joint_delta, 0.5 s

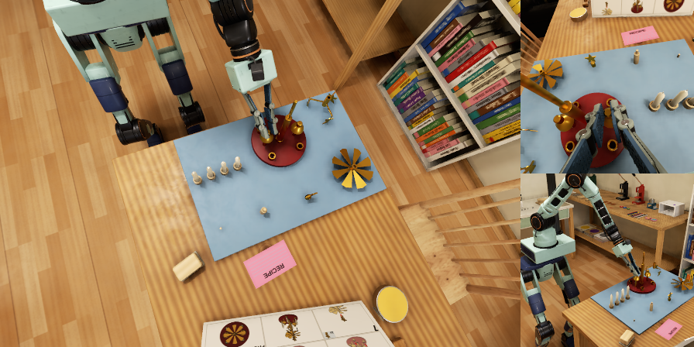R joints -18 39 30 124 62 -39 136, 497 303 124, 65 12 -75, 19 -98 1, 14. Torso joints 345. Base. Camera 737 122 701, -22 19 -96, 36 93 10

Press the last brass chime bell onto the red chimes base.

R499522498498476488520486
